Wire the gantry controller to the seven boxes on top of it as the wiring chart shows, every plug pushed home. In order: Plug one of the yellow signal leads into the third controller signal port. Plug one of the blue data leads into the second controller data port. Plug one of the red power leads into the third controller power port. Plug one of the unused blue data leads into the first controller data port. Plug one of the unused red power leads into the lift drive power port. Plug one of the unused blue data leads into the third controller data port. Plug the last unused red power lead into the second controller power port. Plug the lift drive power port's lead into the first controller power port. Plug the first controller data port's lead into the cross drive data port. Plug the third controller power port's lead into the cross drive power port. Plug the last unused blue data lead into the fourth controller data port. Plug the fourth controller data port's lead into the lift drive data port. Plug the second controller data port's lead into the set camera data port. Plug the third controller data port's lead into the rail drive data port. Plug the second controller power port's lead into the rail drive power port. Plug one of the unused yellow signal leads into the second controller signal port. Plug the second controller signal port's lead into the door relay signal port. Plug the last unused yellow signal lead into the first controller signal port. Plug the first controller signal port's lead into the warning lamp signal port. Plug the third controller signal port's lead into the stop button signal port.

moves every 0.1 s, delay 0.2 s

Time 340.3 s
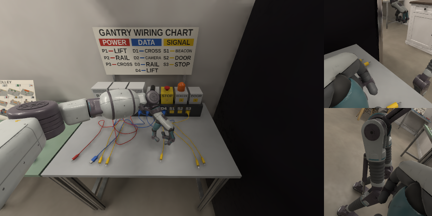C536 R619650193500600496400500501012t524536633i526581636m508554593e642499145 L499634345483588456407500537014t524466633i526417635m509446593e398568319 E500537

B500536499
B500537499
B500538499
B500539499
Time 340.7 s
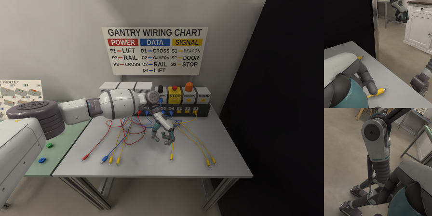C536 R619650193500600496400500501012t524536633i526581636m508554593e640499144 L499634345483588456407500536014t524466633i526417635m509446593e396568319 E500537

B500540499
B500541499
B500541499
B500541500
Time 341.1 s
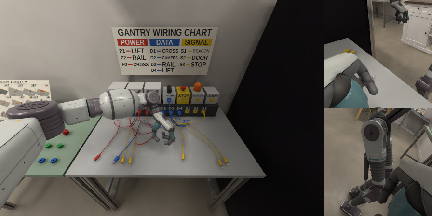C536 R619650193500600496400500501012t524536633i526581636m508554593e640499144 L499634345483588456407500536014t524466633i526417635m509446593e396568319 E500537

B500540500
B500540499
B500539499
B500537499
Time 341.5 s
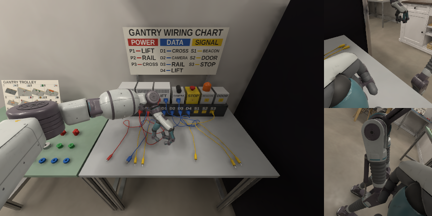C536 R619650193500600496400500501012t524536633i526581636m508554593e641499144 L499634345483588456407500536014t524466633i526417635m509446593e397568319 E500537

B500536499
B500534499
B500532500
B500530500
